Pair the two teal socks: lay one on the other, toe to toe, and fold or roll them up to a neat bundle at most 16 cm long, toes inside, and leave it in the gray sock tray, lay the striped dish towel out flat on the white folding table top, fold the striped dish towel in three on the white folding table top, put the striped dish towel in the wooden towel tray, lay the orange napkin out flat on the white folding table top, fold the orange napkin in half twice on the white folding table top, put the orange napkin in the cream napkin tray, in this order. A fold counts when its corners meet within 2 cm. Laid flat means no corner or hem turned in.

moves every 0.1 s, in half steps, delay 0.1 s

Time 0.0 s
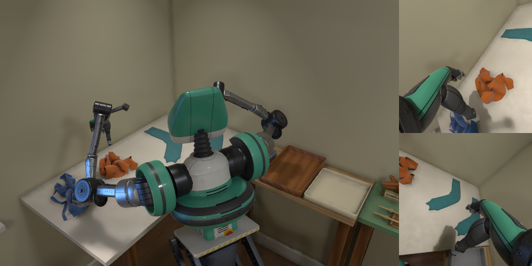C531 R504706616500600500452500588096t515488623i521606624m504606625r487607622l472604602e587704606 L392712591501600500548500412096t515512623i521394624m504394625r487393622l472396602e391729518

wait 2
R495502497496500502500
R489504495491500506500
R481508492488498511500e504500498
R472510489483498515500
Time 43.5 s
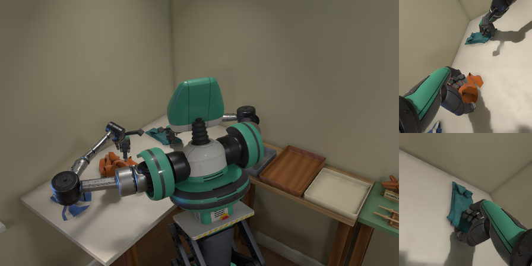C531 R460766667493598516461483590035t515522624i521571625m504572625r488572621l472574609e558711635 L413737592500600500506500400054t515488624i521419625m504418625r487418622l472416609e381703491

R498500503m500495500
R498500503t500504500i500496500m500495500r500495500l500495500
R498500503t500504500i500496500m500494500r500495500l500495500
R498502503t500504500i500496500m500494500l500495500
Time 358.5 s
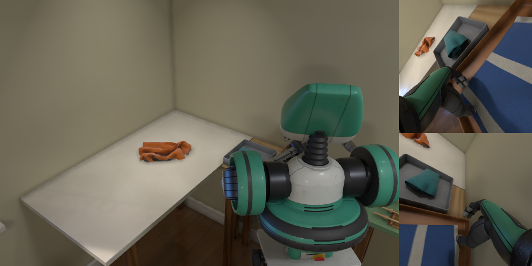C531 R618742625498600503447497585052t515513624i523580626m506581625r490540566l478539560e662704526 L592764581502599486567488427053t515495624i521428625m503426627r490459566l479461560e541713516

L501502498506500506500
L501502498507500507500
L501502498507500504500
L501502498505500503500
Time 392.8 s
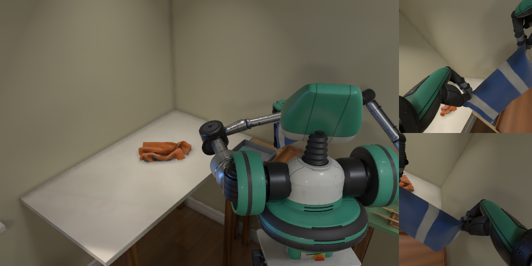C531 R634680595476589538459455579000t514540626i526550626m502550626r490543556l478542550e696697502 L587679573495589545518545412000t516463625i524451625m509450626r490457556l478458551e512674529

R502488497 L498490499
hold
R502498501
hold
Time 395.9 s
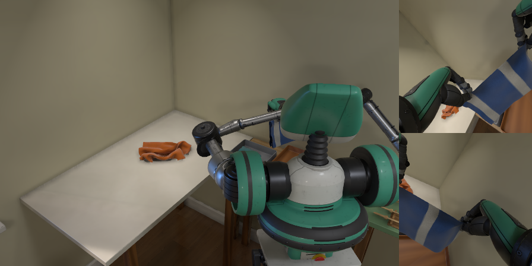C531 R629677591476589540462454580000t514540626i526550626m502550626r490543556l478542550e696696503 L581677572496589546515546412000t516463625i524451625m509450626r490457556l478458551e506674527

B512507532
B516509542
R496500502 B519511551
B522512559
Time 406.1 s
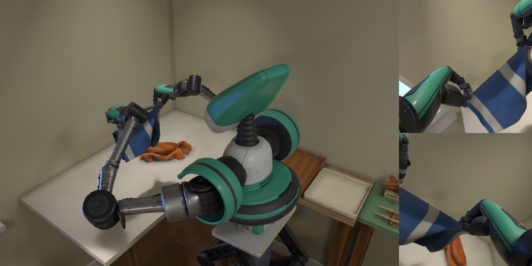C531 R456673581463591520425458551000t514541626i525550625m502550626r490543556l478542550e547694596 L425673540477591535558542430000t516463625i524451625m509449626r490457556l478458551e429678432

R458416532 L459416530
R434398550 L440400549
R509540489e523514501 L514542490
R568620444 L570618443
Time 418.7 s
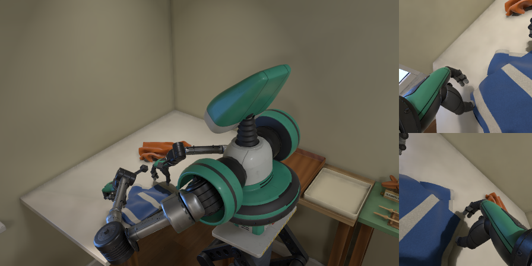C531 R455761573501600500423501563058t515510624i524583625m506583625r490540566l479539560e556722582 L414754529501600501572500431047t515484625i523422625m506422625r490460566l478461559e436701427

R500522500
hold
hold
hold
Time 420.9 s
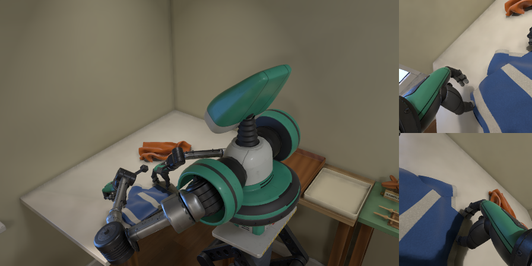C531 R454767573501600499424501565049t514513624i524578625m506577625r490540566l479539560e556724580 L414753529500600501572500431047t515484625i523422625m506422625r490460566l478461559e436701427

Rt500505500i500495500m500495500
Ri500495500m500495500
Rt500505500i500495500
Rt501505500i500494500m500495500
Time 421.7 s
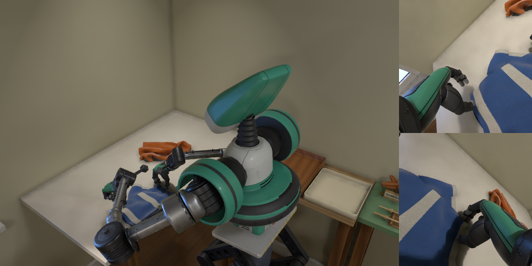C531 R454767573501600499424501565033t515517624i524564626m506565625r490540566l479539560e556724580 L414753529500600501572500431047t515484625i523422625m506422625r490460566l478461559e436701427

Rt500506500i500494500
Rt500506500i500494500m500495500
Rt500507500i500494500m500495500
Rt501507500i500494500m500495500
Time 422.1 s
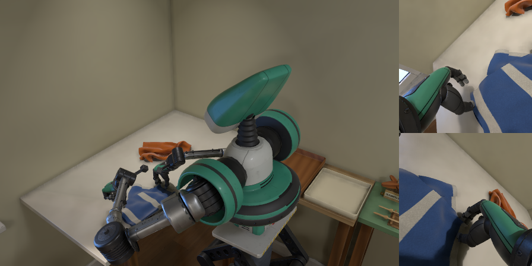C531 R454767573501600499424501565023t514520625i524557626m506559625r490540566l479539560e556724580 L414753529500600501572500431047t515484625i523422625m506422625r490460566l478461559e436701427

Rt501508500i500493500m500495500
Rt501508500i499493499m500495500
Rt501508500i499493498m500495500
Rm500495500
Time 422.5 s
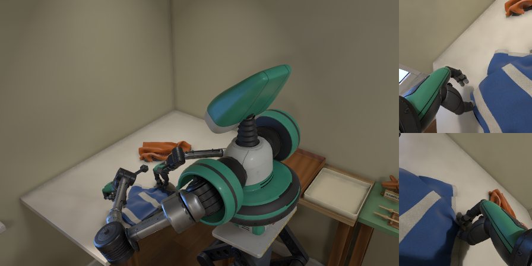C531 R454767573501600499424501565011t515525625i524549625m506553625r490540566l479539560e556724580 L414753529500600501572500431047t515484625i523422625m506422625r490460566l478461559e436701427

Rt500503499m500495500
Rt500507499i500501500m500499499
Rt501514497i499498499m500496497r500500499l500501499
Rt502520495i498495498m500494496r500500497l501500497
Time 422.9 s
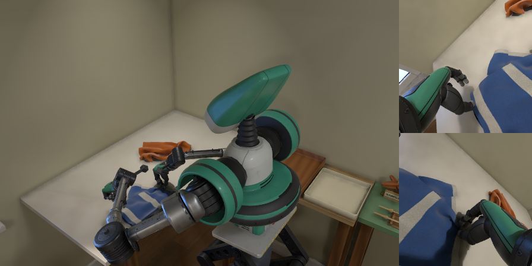C531 R454767573501600499424501565008t514526625i524548625m506551625r490540566l479539560e556724580 L414753529500600501572500431047t515484625i523422625m506422625r490460566l478461559e436701427

Rt502523494i498492498m499492496
Rr500500497l501500497
Rr500500497l501500497
Rt504520494i497492497m499491496
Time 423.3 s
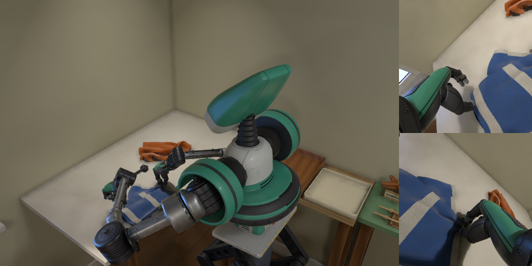C531 R454766574500600500424501565002t513531624i524546624m506549625r490540562l479539556e556724580 L414753529500600501572500431047t515484625i523422625m506422625r490460566l478461559e436701427

Rr500500497l500500498
Rr500501497l500500498
Rl500500498
Rr500501497l500501498
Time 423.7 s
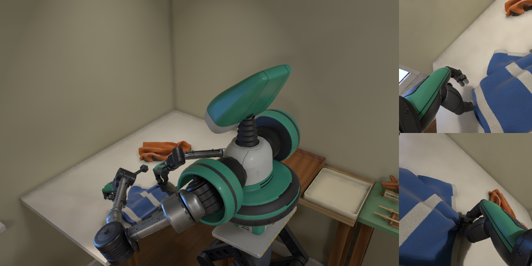C531 R454767573501600500424501565000t512533624i524546624m504549625r490541559l479539554e556724580 L414753529500600501572500431047t515484625i523422625m506422625r490460566l478461559e436701427

hold
Rr500501498
R503504499l500501499
Rr500501499
Rr500501499
Rl500501500
hold
R500504500
hold
R501500498
R504490498502500501500
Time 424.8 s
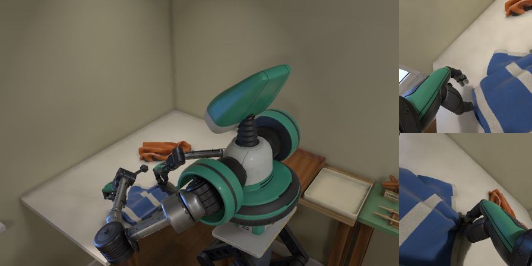C531 R454767573501600500424501565000t512533624i524546624m504549625r490543556l478542551e556724580 L414753529500600501572500431047t515484625i523422625m506422625r490460566l478461559e436701427

R505478496503498502500
R506464494504498505500
R507456490504498505500m501494497
R511454486504498505500t504514495
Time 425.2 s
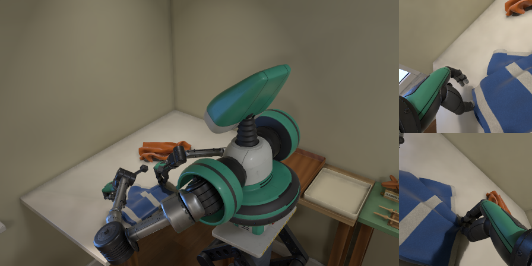C531 R455763573499600501423498564000t513537623i524547625m505544623r490543556l478542551e557723581 L414754529501600501572500431047t515484625i523422625m506422625r490460566l478461559e436701427

R515454484504498505500 L500500500
R520458480504498505500t503515495m499495498
R521462478504496505500
R522462476504496505500
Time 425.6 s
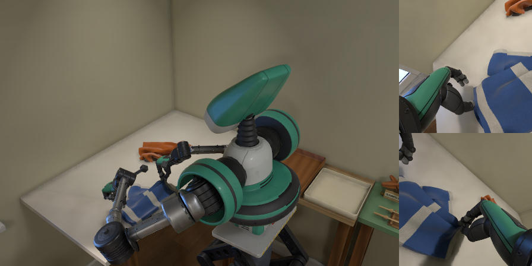C531 R458753569495600504422493563000t513538623i524548625m506543623r490543556l478542551e559722582 L414754529501600501572500431047t515484625i523422625m506422625r490460566l478461559e436701427

R524462477504498505500i496491496
R522466476504500505500e505494508
R519474479503500502500
R514480483
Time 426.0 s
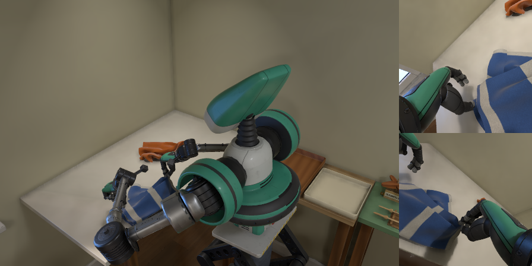C531 R463745564490599508422488561000t513539623i524549625m506543623r490543556l478542551e561721584 L414754529501600501572500431047t515484625i523422625m506422625r490460566l478461559e436701427

R509484487502500501500
hold
hold
hold
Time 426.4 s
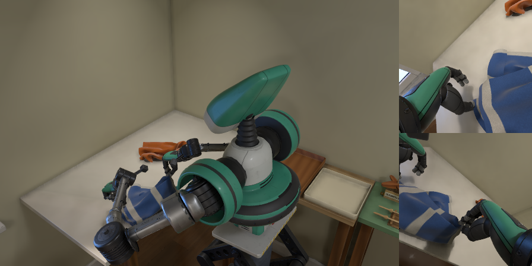C531 R465742562489599509422486561000t513539623i524549625m506543623r490543556l478542551e561721584 L414754529500600501572500431047t515484625i523422625m506422625r490460566l478461559e436701427

hold
L499500502t500499500
R504496498 L495500511497504498500t500495500i500505500m500505500
R505494496500502500500 L491498521494510494500
R505492496500504500500 L490498530491516492500t500495500m500505500
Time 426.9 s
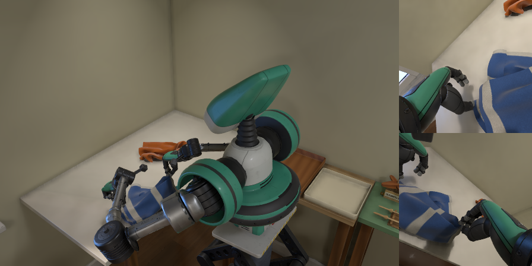C531 R465741561490599509422486561000t513539623i524549625m506543623r490543556l478542551e561721584 L413754531502600499570498429042t515482625i523424625m506425625r490460566l478461559e436701428

R506490494500506500500 L492498535488520490500t500495500i500505500m500504500
R507490493500506500500 L498498532486520489500t500496499i500502500m500502500r500500499l501500500
R508492491500506500500 L505498525488520490500t500499500m500502500r500499500l501500501
R508492491500506500500 L513502520487522491500t500497500i500501500
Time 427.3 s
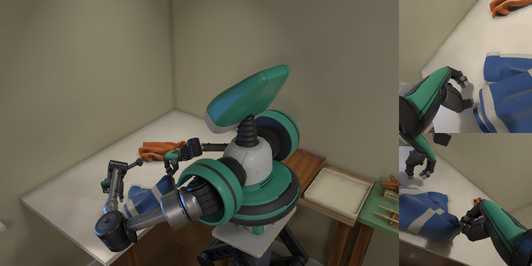C531 R467739560490599509425486564000t513539623i524549625m506543623r490543556l478542551e560722583 L412754537509599489559486420032t515476624i523429625m506429625r490460566l479461559e434701438

R508492491500506500500 L520508517487522491500t500492498i500504499m500504499r500500498l500500499
R508492491 L524512518487520491500t500498500i500501500m500501500r500501500l500501500
R507494493498504499500 L527512517487516494500t500502500m500499500
R506496494498504499500 L522512514491512496500m500498501r500500501l500500501
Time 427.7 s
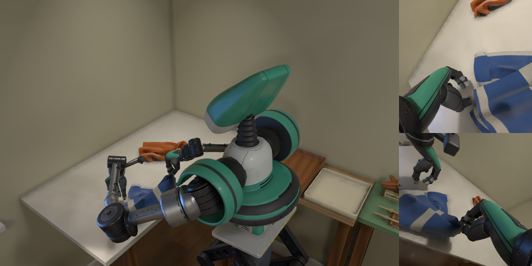C531 R469738558490599509427486567000t513539623i524549625m506543623r490543556l478542551e558723582 L417756541513596476543473414027t515473624i523431625m506431625r490460566l479461559e434701448

R506498494 L516508508493510496500
L508504505
L503500502
hold
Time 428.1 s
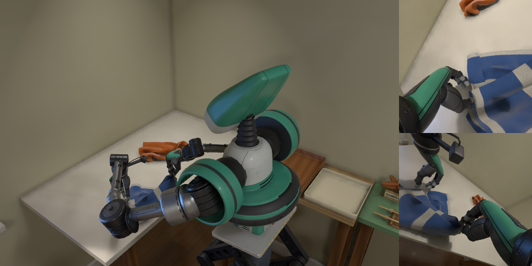C531 R469738557491599509428487568000t513539623i524549625m506543623r490543556l478542551e558723582 L419757543514595472539469413031t515476624i523430625m506430626r490460566l479461560e435701451

hold
R500498500 Lt499509500i498503500m498504500
Lt497516501m498504501
Lt497514501i499503500
Lt498511501i500503501m499504501
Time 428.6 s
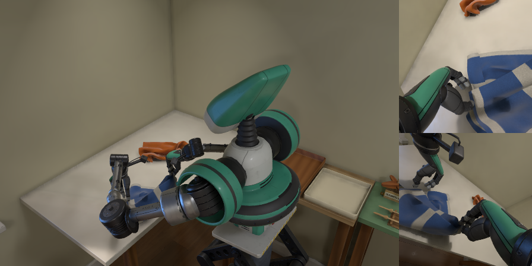C531 R469737558491599509428487568000t513539623i524549625m506543623r490543556l478542551e558723582 L419757543514595473539469413039t513486625i522433625m505433626r490460566l479461560e435701451

Lt498509500i500503500m499505500
Lt498509500i500503500m500505499
Lt498509499i500503500m500506498
Lt499509499i500503500m500504499
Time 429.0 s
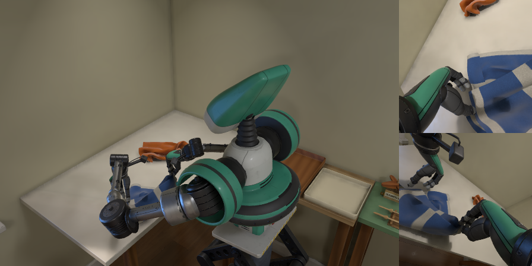C531 R469737558491599509428487568000t513539623i524549625m506543623r490543556l478542551e558723582 L419757543514595473539469413046t511499625i522436626m504438626r490460566l479461560e435701451

Lt499509498i499503500
Lt499508498i499504500
Lt499508498
hold
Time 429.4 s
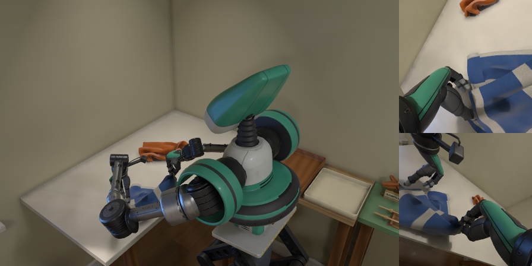C531 R469737558491599509428487568000t513539623i524549625m506543623r490543556l478542551e558723582 L419757542514595473539469413055t509512623i521441626m504442625r490460566l479461560e435701451

Lt499505499
L502504504498502496500t499503499
L506508506498506492500
L506512509496508488500
L506516509495510485500
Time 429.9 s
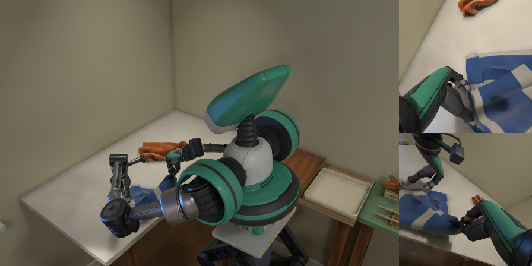C531 R469737557491599509428487568000t513539623i524549625m506543623r490543556l478542551e558723582 L420758543516595471536467413059t508515621i521441626m504442625r490460566l479461560e435701452

L504520505496508488500
L502524501499504494500
L499522497e502500501
L502518494
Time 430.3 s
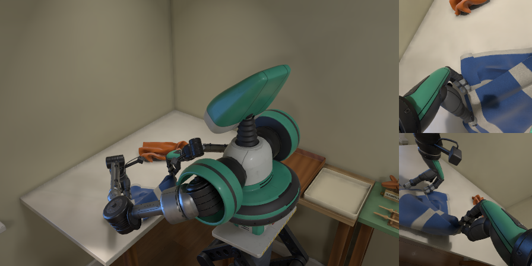C531 R469737558491599509428487568000t513539623i524549625m506543623r490543556l478542551e558723582 L421762544522592468529462412059t508515621i521441626m504442625r490460566l479461560e436703457

L503510488500500500500
R500500500500502500500 L508506481
L507500478
L508498481
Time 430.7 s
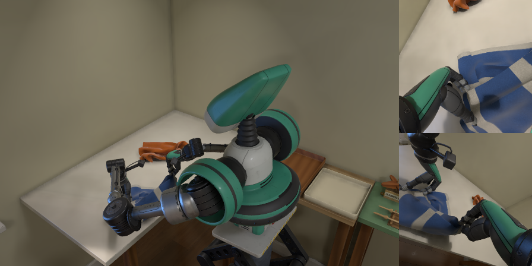C531 R469737558491599509428487568000t513539623i524549625m506543623r490543556l478542551e558723582 L422765542522592468528462412059t508515621i521441626m504442625r490460566l479461560e436703454

L504498486
L504498491
hold
hold
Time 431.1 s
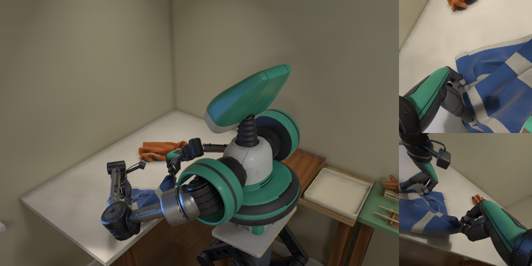C531 R469737558491599509429487569000t513539623i524549625m506543623r490543556l478542551e558723582 L423764539522592468528462412059t508515621i521441626m504442625r490460566l479461560e436703451

hold
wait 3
L501496498
L502492497
L502492497
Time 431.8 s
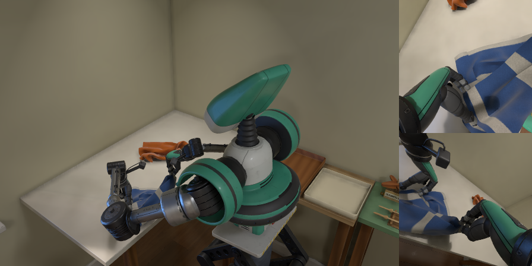C531 R469737558491599509429487569000t513539623i524549625m506543623r490543556l478542551e558723582 L423764538522592468528462412059t508515621i521441626m504442625r490460566l479461560e435703450

L502492497
hold
hold
hold
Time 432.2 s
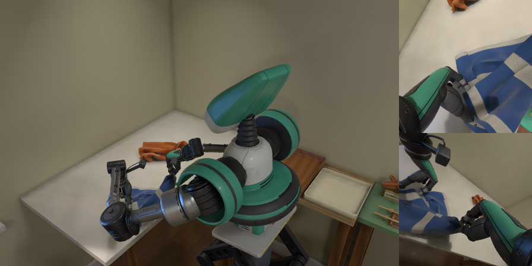C531 R469737558491599509429487569000t513539623i524549625m506543623r490543556l478542551e558723582 L423763538522592468528462412059t508515621i521441626m504442625r490460566l479461560e435703449

hold
Lt502490503
hold
Lt503482505
Lt503482503
Lt503482503
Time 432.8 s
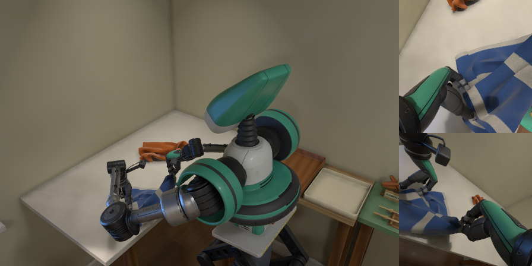C531 R469737558491599509429487569000t513539623i524549625m506543623r490543556l478542551e558723582 L423763538522592468528462412048t510505624i521441626m504442625r490460566l479461560e435703449

Lt502487501
Lt502489500
hold
Lt501493499
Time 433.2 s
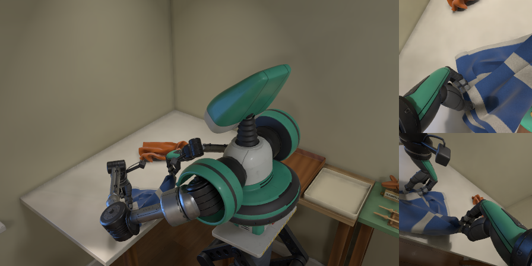C531 R469737558491599509429487569000t513539623i524549625m506543623r490543556l478542551e558723582 L423763538522592468528462412029t513486627i521441626m504442625r490460566l479461560e435703449

Lt501493499
Lt501492499
Lt501492498
hold
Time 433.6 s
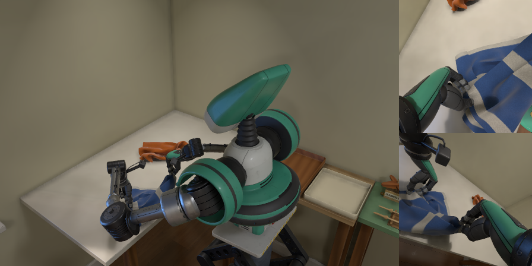C531 R469737558491599509429487569000t513539623i524549625m506543623r490543556l478542551e558723582 L423763538522592468528462412020t515477626i521441626m504442625r490460566l479461560e435703449

hold
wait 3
Lt500499500i501501500m501500500
Lt500495500i503506500m502504500
hold
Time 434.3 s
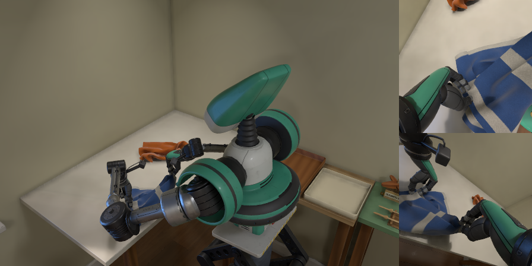C531 R469737558491599509429487569000t513539623i524549625m506543623r490543556l478542551e558723582 L423763538522592468528462412014t515471624i521442626m504442625r490460566l479461560e435703449

Lt500495500i502507499m501505500
Lt500495500i500507499m501505500
Lt499495500i500506499m501505500
Lt499495500m500505500
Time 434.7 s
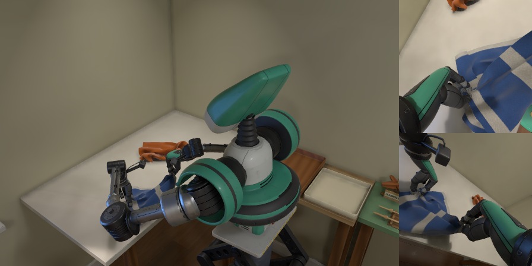C531 R469737558491599509429487569000t513539623i524549625m506543623r490543556l478542551e558723582 L423763538522592468528462412001t515465625i524450626m507448626r490460566l479461560e435703449

Lt500494500m500505500
Lt500492499
Lt500493498i499504498m500503498
Lt501486495i497507497m499507496r500500498l500500498
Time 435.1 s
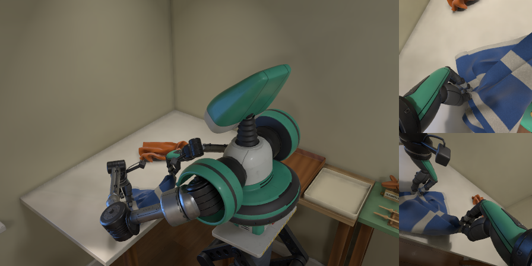C531 R469737558491599509429487569000t513539623i524549625m506543623r490543556l478542551e558723582 L423763538522592468528462412000t515464626i525451625m507450627r490460566l479461560e435703449

Lt502480493i496509496m498510494r500500497
Lt502478492i496510496m498511494l501500497
Lr500500497
Lr500500497l501499497
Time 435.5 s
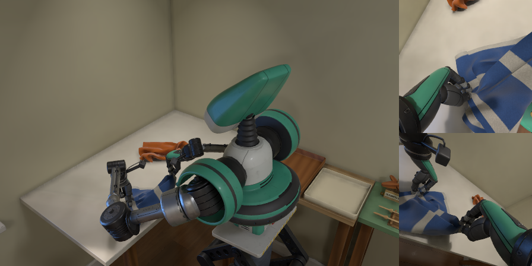C531 R469737558491599509429487569000t513539623i524549625m506543623r490543556l478542551e558723582 L423763538522592468528462412000t514463625i525452625m505451626r490460563l479461557e435703449

L500498500r500500497
L501488498504498500500r500500497l500500498
L503478495508498503500r500500497l500500498
L504470491513496506500l500500498
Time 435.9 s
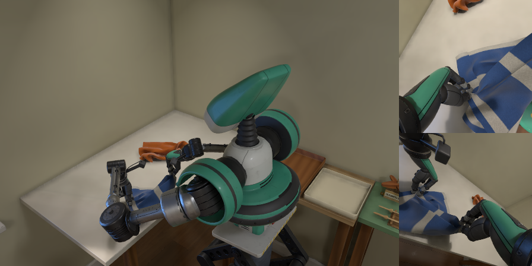C531 R469737558491599509429487569000t513539623i524549625m506543623r490543556l478542551e558723582 L423761538522593470529464411000t514463625i525452625m505452626r490460560l479460554e435703449

L505464489513496509500r500499498l500499498
L503466485515494510500r500499498l500499498
L502468482517492511500
L502472478516492513500r499499499l500499499
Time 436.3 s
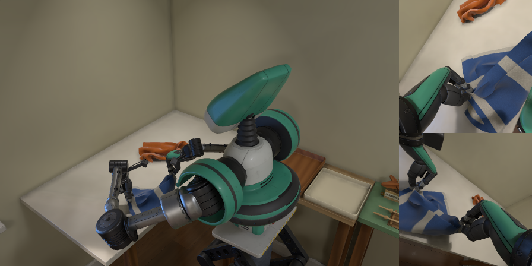C531 R469737558491599509429487569000t513539623i524549625m506543623r490543556l478542551e558723582 L424754535516597481535476409000t514463625i525452625m505452626r490459557l479459552e434701440

L502478478514492511500
L499484483512494508500r499498499
L499488487508496505500
R500500500 L500494493
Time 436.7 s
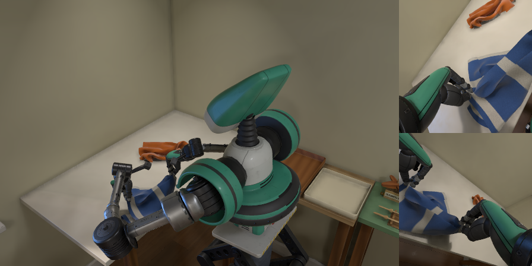C531 R469737557491599509429487569000t513539623i524549625m506543623r490543556l478542551e558723582 L424750532509599492541488410000t514463625i525452625m505452626r490458556l478458551e435700430

hold
hold
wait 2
L498500499
L498502499
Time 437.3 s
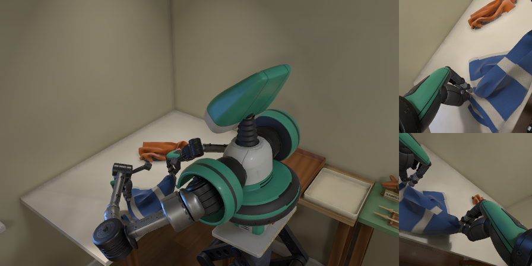C531 R469737558491599509429487569000t513539623i524549625m506543623r490543556l478542551e558723582 L424750531509599492542489410000t514463625i525452625m505452626r490457556l478458551e435699428

hold
L500500500
hold
hold
R498496503502498501500 L498488496502496504500
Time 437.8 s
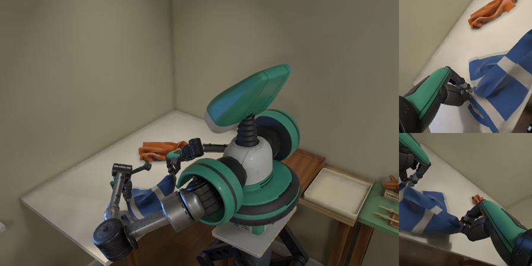C531 R469737557491599509429487569000t513539623i524549625m506543623r490543556l478542551e558723582 L423750531509599492542489410000t514463625i525452625m505452626r490457556l478458551e435699428

R495492511503496502500 L497470491507492507500
R491484518502496504500 L494450484512486510500
R486476525502494504500 L491434480516482513500
R483472527504492505500 L490424479516480515500e501470462
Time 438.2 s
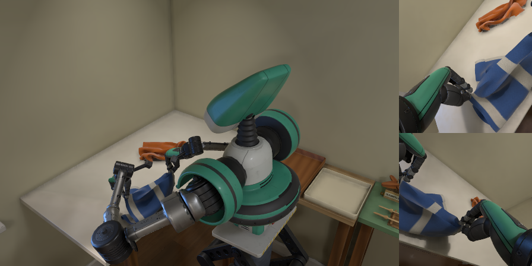C531 R467735560488599511427484566000t513539623i524549625m506543623r490543556l478542551e559722583 L422742529503600499549498413000t514463625i525452625m505452626r490457556l478458551e436697424

R482468529506492506500 L489422483516480515500
R478464531506494506500 L489422488516482513500m500510495
R473460530506494506500 L487422491512486510500
R468454527505494508500 L486420496512488510500
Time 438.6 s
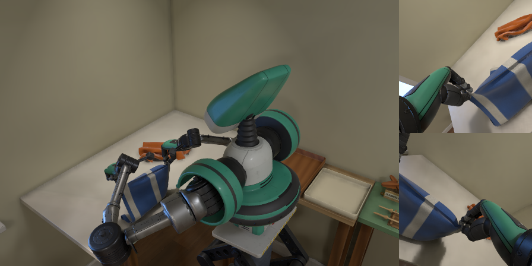C531 R463728567484598514424479562000t513539623i524549625m506543623r490543556l478542551e558719586 L419725526492599511560514421000t514463625i525452625m506452626r490457556l478458551e436692417

R465450525505494508500e478476512 L486420500512490510500
R463444524506496509500 L484422502511490509500
R466440523506496509500 L486422503511490509500
R470438521506496509500 L486422503511492509500
